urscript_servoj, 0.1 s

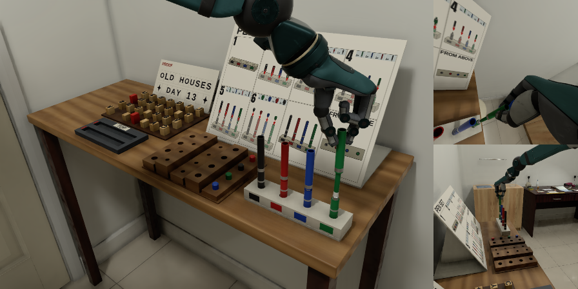R joints 29 47 67 26 -2, 713 -340 982, 4 -4 -100, 89 -46 5, 2, tips 15 34 124, 16 56 126, 6 45 63. Torso joints 605. Camera 322 -692 1257, 39 78 -48, 88 -48 -7
servoj([0.4990, 0.8168, 1.1695, 0.4585, -0.0275])
rq_move(251)
set_thumb([0.015, 0.034, 0.124])
set_index([0.016, 0.056, 0.126])
set_middle([0.006, 0.045, 0.063])
set_torso([0.605])

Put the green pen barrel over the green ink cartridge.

servoj([0.4983, 0.8155, 1.1836, 0.4400, -0.0310])
rq_move(255)
set_thumb([0.017, 0.048, 0.119])
set_index([0.018, 0.042, 0.121])
